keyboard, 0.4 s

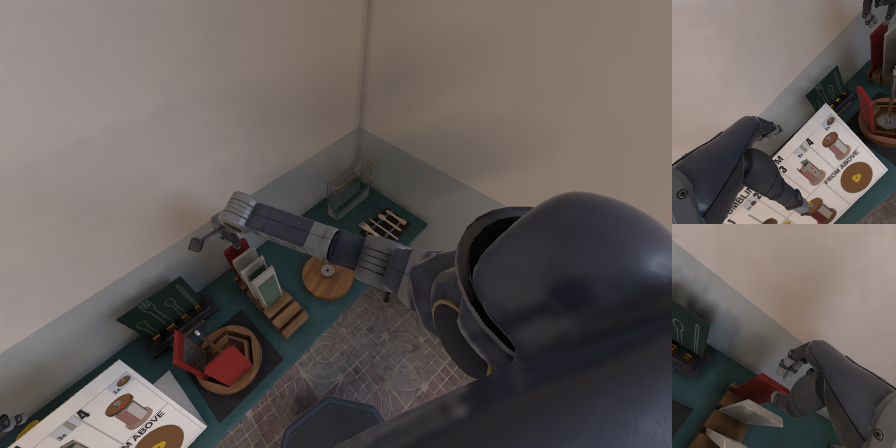R -284 651 439, 0 100 0, -72 0 70, 23, tips 15 28 125, 24 66 126, 6 66 125, -10 40 66, -21 40 59. L -470 541 -22, 0 100 0, 57 0 -82, 96, tips 15 12 123, 21 -106 124, 4 -106 125, -13 -107 122, -28 -104 102. Base. Camera 886, 0 79 61, 100 0 0

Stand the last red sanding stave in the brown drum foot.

R> a3 f26 k1 q1
